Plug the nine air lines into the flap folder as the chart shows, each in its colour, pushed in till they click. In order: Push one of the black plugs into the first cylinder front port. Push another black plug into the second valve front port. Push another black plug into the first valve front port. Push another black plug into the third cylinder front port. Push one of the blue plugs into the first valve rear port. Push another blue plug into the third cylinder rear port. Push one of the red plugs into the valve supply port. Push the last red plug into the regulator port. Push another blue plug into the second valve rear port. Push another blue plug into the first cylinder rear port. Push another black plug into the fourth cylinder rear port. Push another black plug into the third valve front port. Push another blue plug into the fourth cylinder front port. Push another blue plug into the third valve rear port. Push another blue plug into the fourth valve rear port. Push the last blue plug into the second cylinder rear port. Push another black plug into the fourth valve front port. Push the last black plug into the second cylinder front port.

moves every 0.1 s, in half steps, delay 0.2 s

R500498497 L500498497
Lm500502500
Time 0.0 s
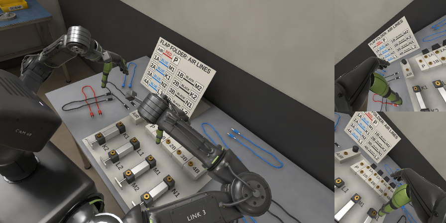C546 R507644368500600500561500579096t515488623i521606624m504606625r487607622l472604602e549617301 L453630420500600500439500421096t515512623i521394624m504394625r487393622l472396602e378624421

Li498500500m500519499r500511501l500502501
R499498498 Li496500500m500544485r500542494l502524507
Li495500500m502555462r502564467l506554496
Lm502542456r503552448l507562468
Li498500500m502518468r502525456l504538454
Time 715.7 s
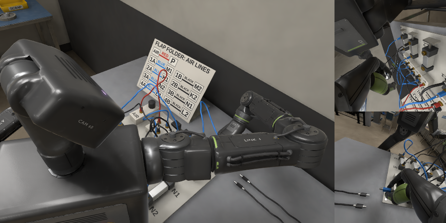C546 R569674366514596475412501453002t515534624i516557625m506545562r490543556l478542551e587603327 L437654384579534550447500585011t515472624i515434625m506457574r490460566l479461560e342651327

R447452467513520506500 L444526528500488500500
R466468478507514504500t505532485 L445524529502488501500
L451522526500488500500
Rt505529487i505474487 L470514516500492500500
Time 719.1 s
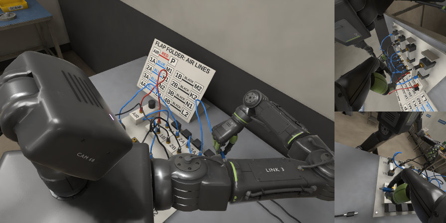C546 R557663360505598483406499467002t515534624i516557625m506545562r490544555l478542550e594606309 L418662394572534560436500577011t515472624i515434625m506457574r490460566l479461560e341647317

R463496557502492501500 L454498513502490501500 B484497478
R463498559502490501500 L454498514500492500500 B484496478
R462498559501490498500 L454500514500492500500 B484496477
R464498558501492498500 L455498513500490500500 B484497477
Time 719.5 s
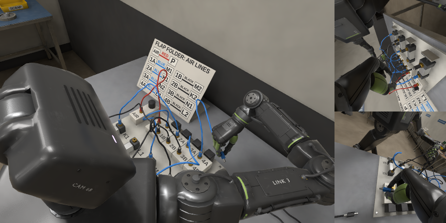C546 R557663359505598484405499467002t515534624i516557625m506545562r490544555l478542550e595611308 L418662394572534561436500576011t515472624i515434625m506457574r490460566l479461560e344645316

R464498556500492500500 L456498512500490500500 B484497478
R464498555500490500500 L455498512500492500500 B484497478
R465498554503490499500 L458498512500492500500 B485497479
R467496553503492499500 L461498512500492500500 B485497480
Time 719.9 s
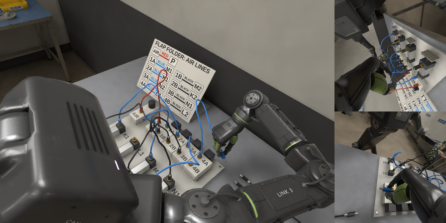C546 R557663359505598483405500467002t515534624i516557625m506545562r490544555l478542550e595615308 L418662394572534561436500576011t515472624i515434625m506457574r490460566l479461560e346643315

R470496550500494500500e472502560 L461498513500492500500 B486497481
R470498546500494500500 L462498511500492500500 B487497481
R473498543502492501500 L466498509500492500500 B488497483
R475498539502492501500 L470498509500494500500 B489498485
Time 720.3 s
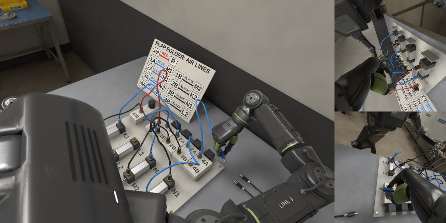C546 R558663359505598483405500468002t515534624i516557625m506545562r490544555l478542550e593617307 L418662394572534560436500577011t515472624i515434625m506457574r490460566l479461560e348642314

R478498534501494498500 L474498507500494500500 B490498486
R479498531501496498500 L476498508 B491498487
R484498526500496500500 L479498505500496500500 B492498489
R488498521500496500500 L483496505502496501500 B493499491
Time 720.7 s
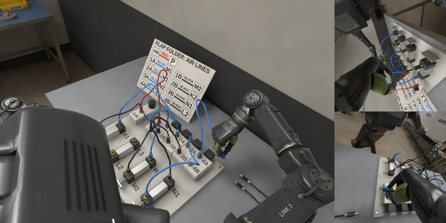C546 R557663359506598484405500467002t515534624i516557625m506545562r490544555l478542550e590618306 L418662394572534560436500577011t515472624i515434625m506457574r490460566l479461560e350641314

R489498517 L486498503502496501500 B495499493
R492498512 L490498503 B496499495
R495498507500498500500 L496498501 B498499497
L499498497
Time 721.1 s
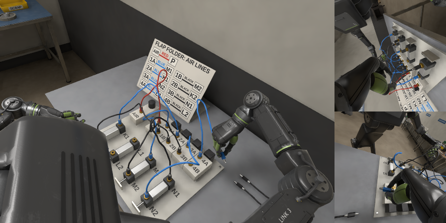C546 R557663359506598483405500468002t515534624i516557625m506545562r490544555l478542550e587618306 L418662394572534561436500577011t515472624i515434625m506457574r490460566l479461560e351640313

hold
hold
hold
hold
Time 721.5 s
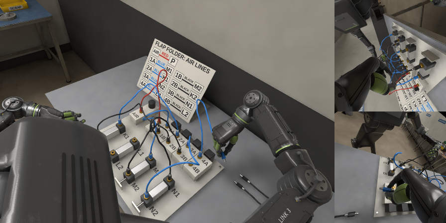C546 R558663359506598483405500467002t515534624i516557625m506545562r490544555l478542550e586618306 L419662394572534560436500577011t515472624i515434625m506457574r490460566l479461560e351640313

E501499
E515499
E543497
E577495
E607493
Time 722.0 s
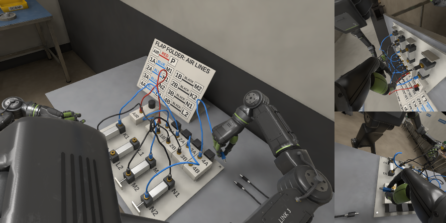C546 R558663359506598483405500467002t515534624i516557625m506545562r490544555l478542550e587618306 L418662394572534560436500577011t515472624i515434625m506457574r490460566l479461560e351640313

Rt501515495r500499500l500500501 E625493
E629493
E616493
E589495
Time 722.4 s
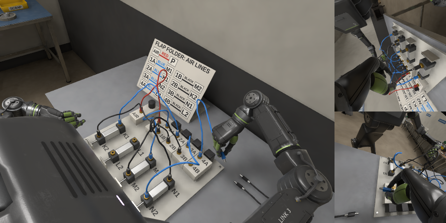C546 R558663359506598483405500467002t515534624i516557625m506545562r490543555l478542550e587618306 L418662394572534560436500577011t515472624i515434625m506457574r490460566l479461560e351640313

E553497
hold
hold
hold
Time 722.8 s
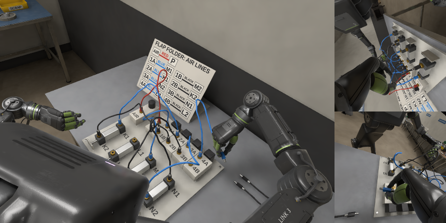C546 R558663359506598483405500467002t514534624i516557625m506545562r490543556l478542551e587618306 L418662394572534560436500577011t515472624i515434625m506457574r490460566l479461560e351640313

hold
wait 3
R478476515500508500500
R455452533497518499500
R442444540497520499500
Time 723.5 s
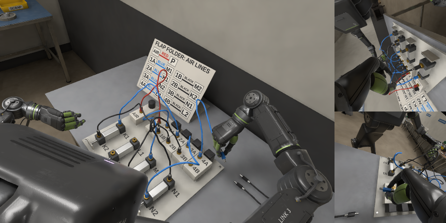C546 R558663359506598483405500467002t514534624i516557625m506545562r490543556l478542551e587618306 L418662394572534560436500577011t515472624i515434625m506457574r490460566l479461560e351640313

R442446540497520499500
R444446539497522499500
R445448541500522500500
R445452547500520500500e460472539
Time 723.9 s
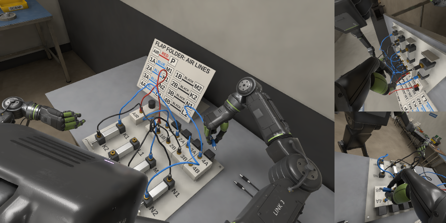C546 R546652367504598480402500481002t514534624i516557625m506545562r490543556l478542551e581615313 L418662394572534560436500577011t515472624i515434625m506457574r490460566l479461560e351640313

R442458550502520499500
R440460551504522500500
R440462551507524502500
R442468548506524500500t503517494i503485494l501500500
